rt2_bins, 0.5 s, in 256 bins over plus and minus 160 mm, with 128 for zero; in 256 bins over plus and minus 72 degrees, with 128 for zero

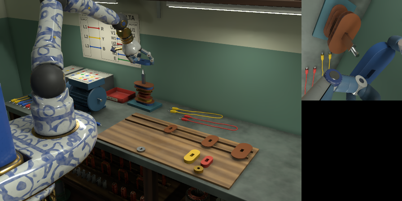R 659 104 232, 45 -3 -89, 89 -7 45, 92, tips 0 27 99, 59 31 145, -60 33 146. Base. Camera -528 -857 693, 73 55 -39, 59 -81 -3

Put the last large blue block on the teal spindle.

0 128 129 109 129 129 127 116 128 128 128 128 128 128 128 128 128 128 128 128
